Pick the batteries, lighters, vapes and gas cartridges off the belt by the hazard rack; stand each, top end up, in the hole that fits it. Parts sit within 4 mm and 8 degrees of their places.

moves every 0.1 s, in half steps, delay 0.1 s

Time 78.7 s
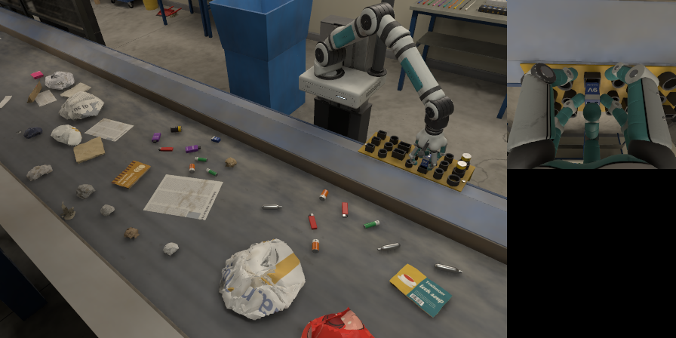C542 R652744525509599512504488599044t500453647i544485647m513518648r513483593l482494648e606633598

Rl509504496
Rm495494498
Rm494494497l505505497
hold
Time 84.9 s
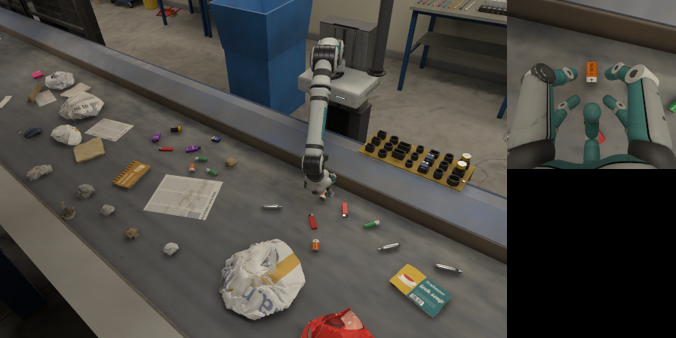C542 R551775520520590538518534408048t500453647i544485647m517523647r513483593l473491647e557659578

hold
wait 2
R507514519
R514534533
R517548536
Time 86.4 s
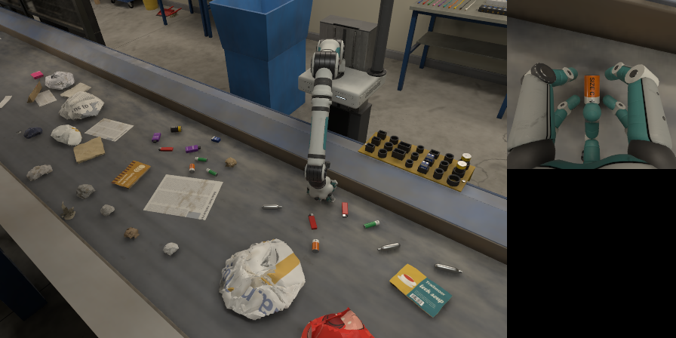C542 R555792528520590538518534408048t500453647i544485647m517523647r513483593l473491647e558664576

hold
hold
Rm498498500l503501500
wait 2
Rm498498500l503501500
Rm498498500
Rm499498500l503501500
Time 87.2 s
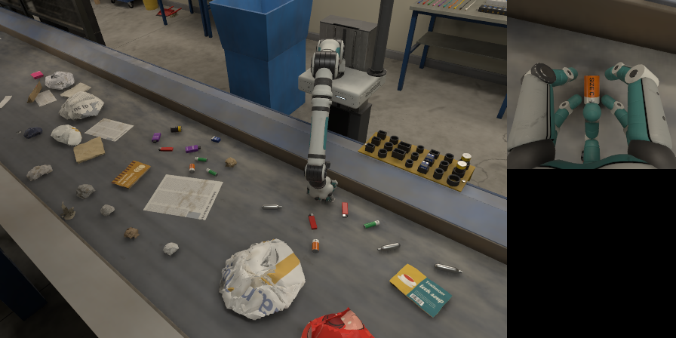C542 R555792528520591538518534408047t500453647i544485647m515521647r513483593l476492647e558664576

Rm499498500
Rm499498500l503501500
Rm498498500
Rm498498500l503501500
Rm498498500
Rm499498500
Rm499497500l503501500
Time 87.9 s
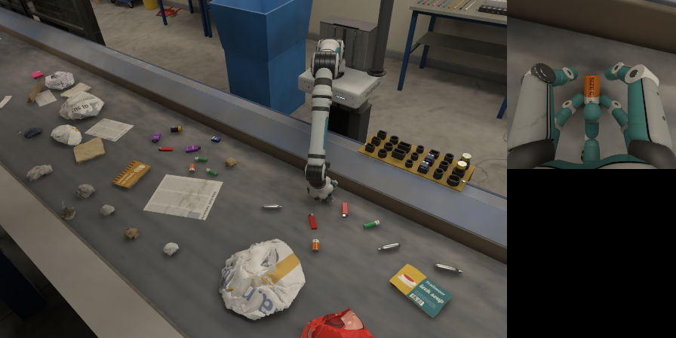C542 R555792528520591538518534408044t500453647i544485647m512517647r513483593l481494648e558664576

hold
hold
Rm498498500
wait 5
R499502502
hold
R498498504
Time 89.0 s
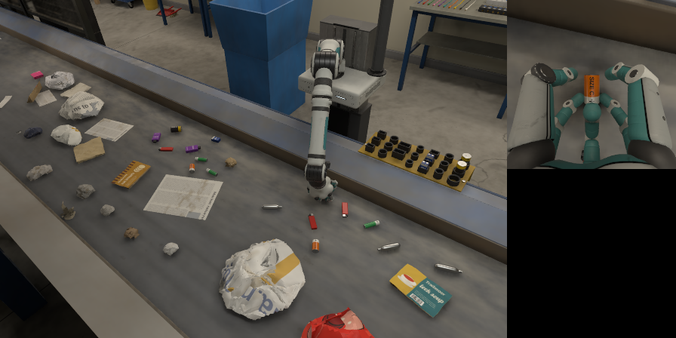C542 R555792528520591538518534408043t500453647i544485647m513516649r513483593l481493648e558664576

R500490504
R498486504497500501500
R500484504
R505480513497500501500
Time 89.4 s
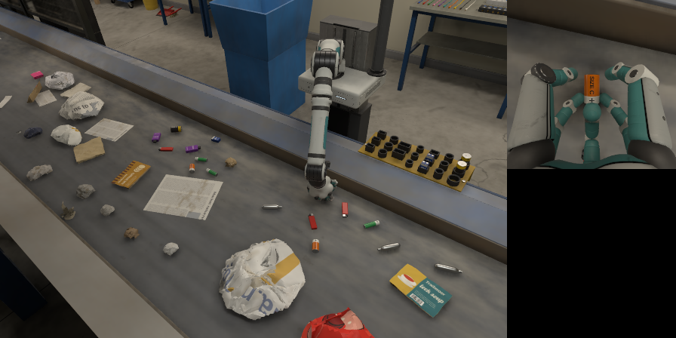C542 R555791528519591537518534408043t500453647i544485647m513516649r513483593l481493649e558662576

R512474523
R514474528497500501500
R513482530
R512490527499500502500
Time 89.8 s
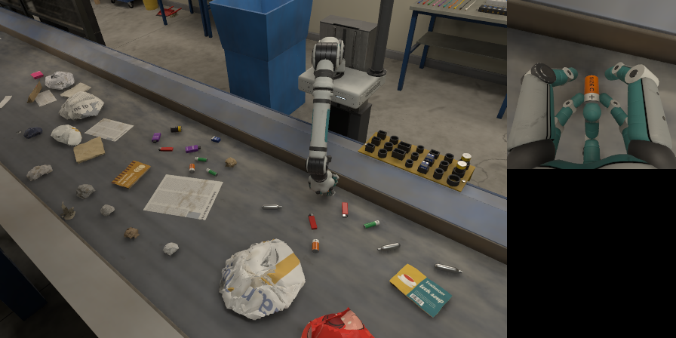C542 R556787531519592535518532407043t500453647i544485647m513516649r513483593l481493649e559655579

R512490523
R507472514
R501450507
R498428504
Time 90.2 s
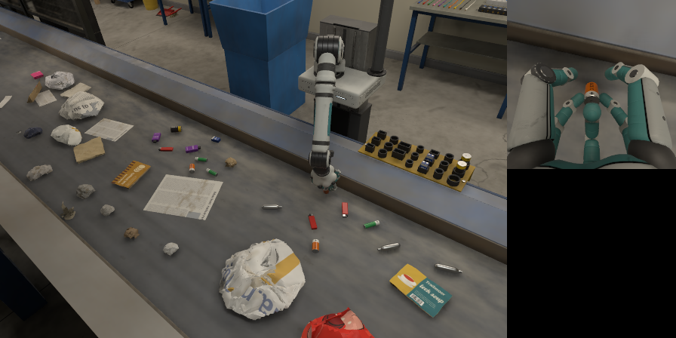C542 R559783536518592535518532407043t500453647i544485647m513516649r513483593l481493649e560650581

R499418502
R501424503
R501442503500500500500
R499468502
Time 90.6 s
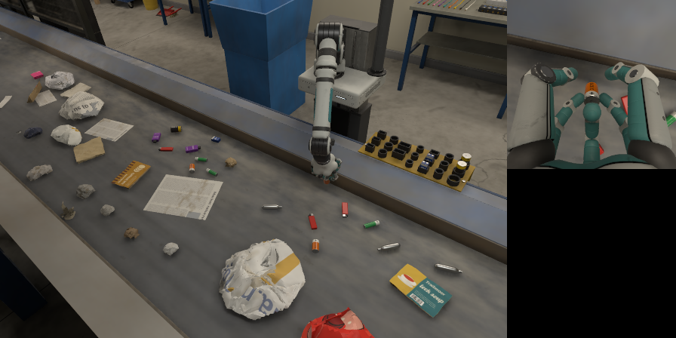C542 R559768536518592535518532407043t500453647i544485647m513516649r513483593l481493649e561640587

hold
hold
hold
R522484510497502501500
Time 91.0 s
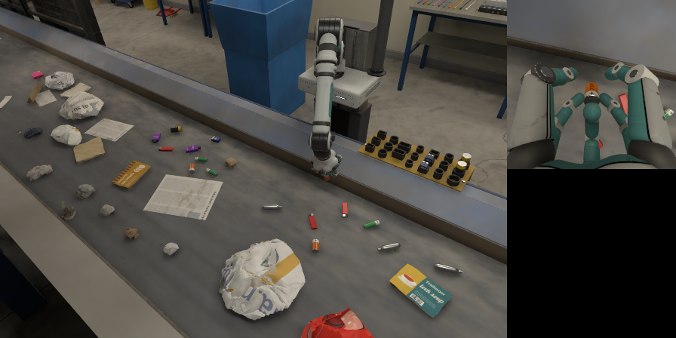C542 R559764536518592535518532407043t500453647i544485647m513516649r513483593l481493649e562638588

R545470516492504503500
R570456525486506507500
R587446531485508509500
R601438535482510510500
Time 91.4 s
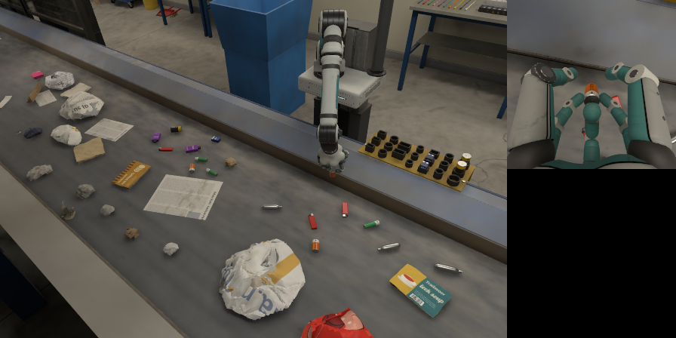C542 R567759538516594529514527405043t500453647i544485647m513516649r513483593l481493649e567630594

R608436538482510511500
R611436542482510511500
R610438543482510511500
R607444544482510511500
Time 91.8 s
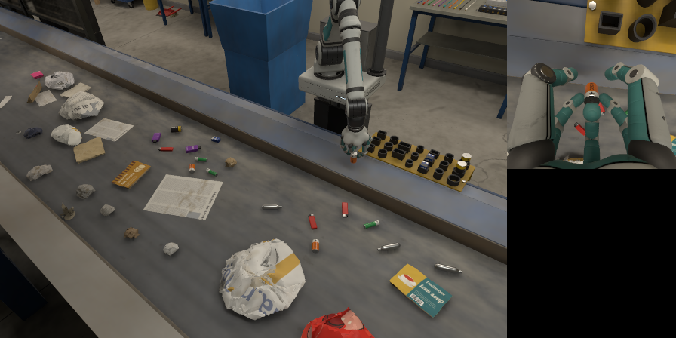C542 R590746545509598515505515401043t500453647i544485647m513516649r513483593l481493649e579615611

R607454544482510511500
R600476541484510510500
R585496536487510509500
R555512525491506505500
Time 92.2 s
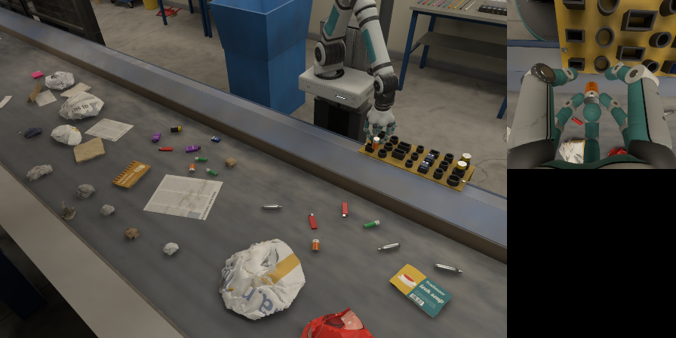C542 R613737554500600501497501400043t500453647i544485647m513516649r513483593l481493649e587608626

R527518512495502502500
R506524505
R498526504
R497516501
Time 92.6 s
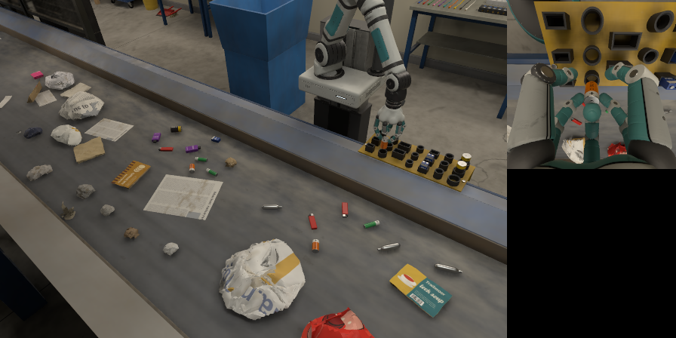C542 R621741557497600496494496400043t500453647i544485647m513516649r513483593l481493649e591608626

hold
R499498502
hold
Rt500511500i491503500
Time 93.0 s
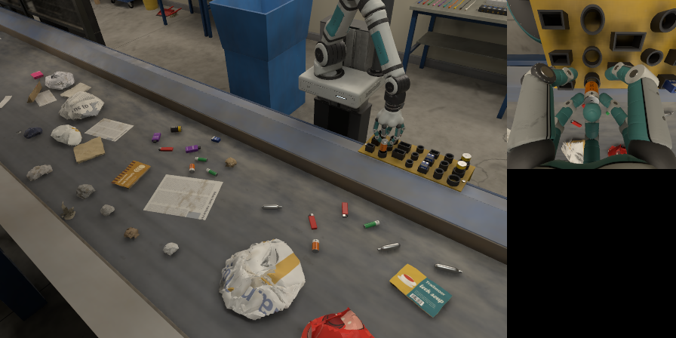C542 R621743557497600497494496400043t500453647i544485647m513516649r513483593l481493649e591609625

Rt500515500i492503501
Rt500514500i492503501
Ri491503500
Ri492503499
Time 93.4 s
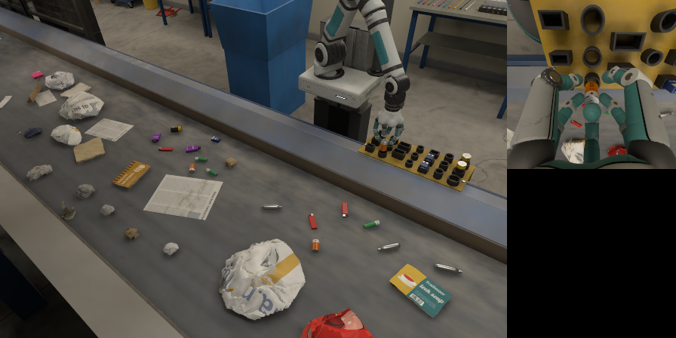C542 R621743557497600497494496400034t500467647i537488648m513516649r513483593l481493649e592609625

hold
hold
hold
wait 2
R498502499503502497500
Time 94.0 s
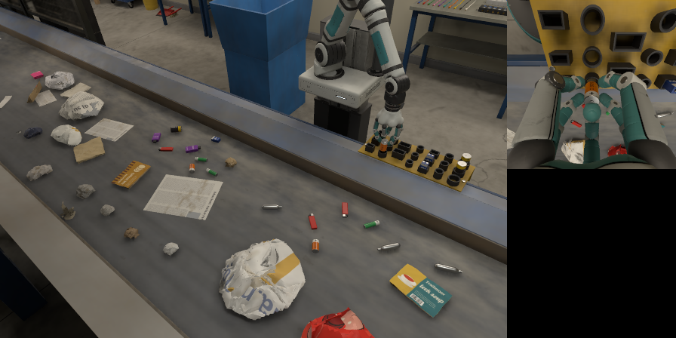C542 R621743557497600497494496400032t500470647i529491647m513516649r513483593l481493649e592609625

R499506497505502494500
R498508499
R499506502
R498506504
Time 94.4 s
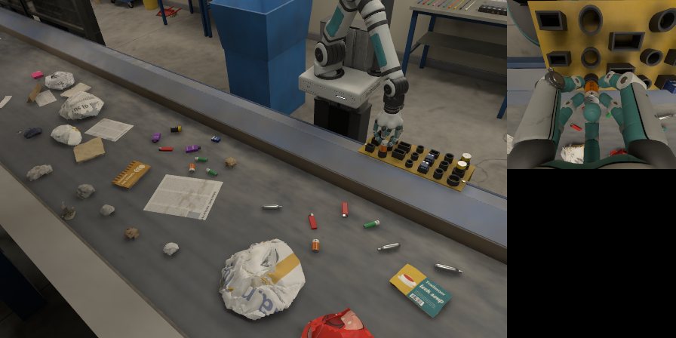C542 R621745556500600499493499400032t500470647i529491647m513516649r513483593l481493649e591610623

R498510504
R499520502
R499526502
R499522502
